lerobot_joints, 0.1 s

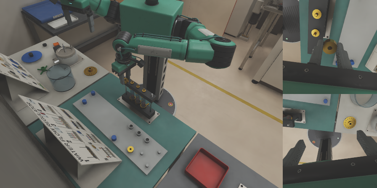R joints 136 39 -98 101 -51 103 -115, 471 -170 412, 0 0 -100, 0 -100 0, 110. L joints 111 28 -96 108 108 -88 151, 505 61 205, 1 0 -100, 95 -31 1, 27. Torso joints 594. Camera 1052 388 826, -60 -26 -75, -42 91 2
{"right_j1.pos": 135.7, "right_j2.pos": 38.9, "right_j3.pos": -98.1, "right_j4.pos": 101.2, "right_j5.pos": -50.9, "right_j6.pos": 103.3, "right_j7.pos": -115.5, "right_grip.pos": 100, "left_j1.pos": 110.9, "left_j2.pos": 28.2, "left_j3.pos": -96.1, "left_j4.pos": 108.4, "left_j5.pos": 108.0, "left_j6.pos": -87.7, "left_j7.pos": 151.1, "left_grip.pos": 25, "t1.pos": 594.1}

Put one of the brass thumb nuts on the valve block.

{"right_j1.pos": 135.7, "right_j2.pos": 38.8, "right_j3.pos": -98.1, "right_j4.pos": 101.2, "right_j5.pos": -51.0, "right_j6.pos": 103.3, "right_j7.pos": -115.5, "right_grip.pos": 100, "left_j1.pos": 111.9, "left_j2.pos": 26.0, "left_j3.pos": -94.6, "left_j4.pos": 111.9, "left_j5.pos": 110.0, "left_j6.pos": -87.5, "left_j7.pos": 154.6, "left_grip.pos": 0, "t1.pos": 593.9}
